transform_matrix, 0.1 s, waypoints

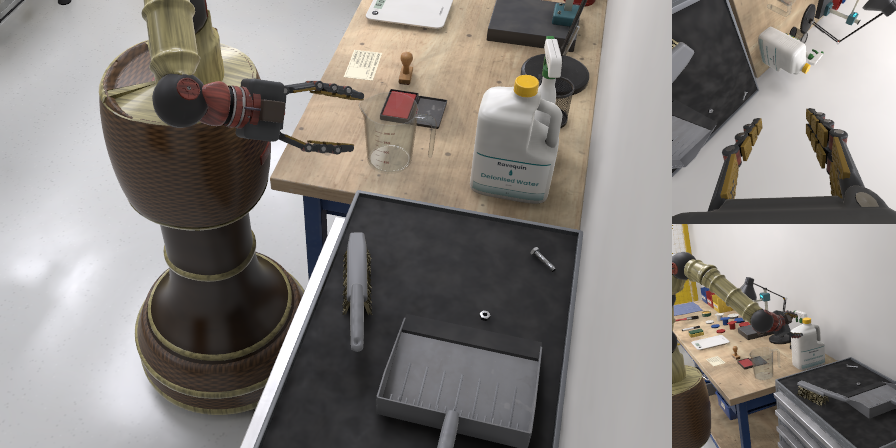R 519 -394 1294, 77 52 -38, -4 63 77, 72. Camera 828 -1435 2141, -21 67 -71, 96 28 -2
matrix: -0.643 -0.042 0.765 0.519 0.576 0.632 0.518 -0.394 -0.505 0.773 -0.382 1.294; gripper: 0.072

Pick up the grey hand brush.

matrix: -0.647 -0.111 0.754 0.521 0.465 0.727 0.506 -0.405 -0.604 0.678 -0.419 1.294
